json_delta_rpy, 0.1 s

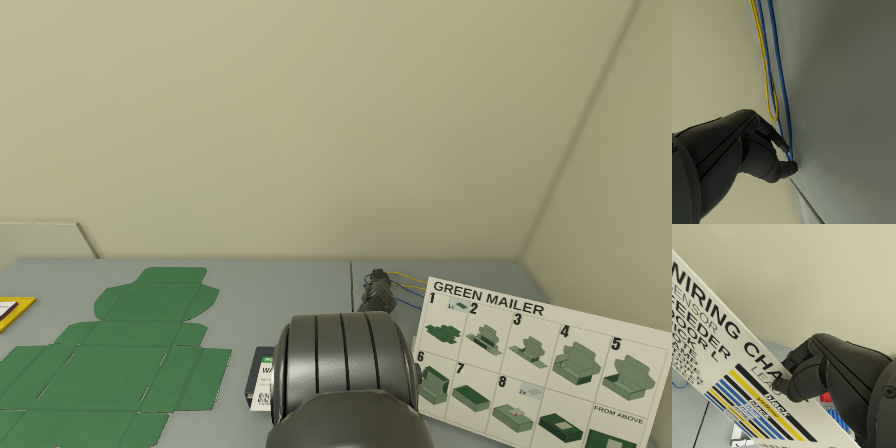R 287 -727 1403, -16 11 -98, 83 -52 -19, 0, tips 13 33 104, 18 43 105, 3 43 104, -10 42 102, -23 41 91. L 215 760 859, -42 68 -60, -84 -55 -3, 5, tips 11 -26 105, 13 -52 105, 6 -36 62, -8 -34 56, -18 -33 50. Base. Head 86 34. Camera 58 86 1562, 6 82 -56, 100 -7 0

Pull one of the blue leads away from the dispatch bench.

{"left": {"index": {"index_x": 0.1, "index_y": -0.3, "index_z": 1.1}}}
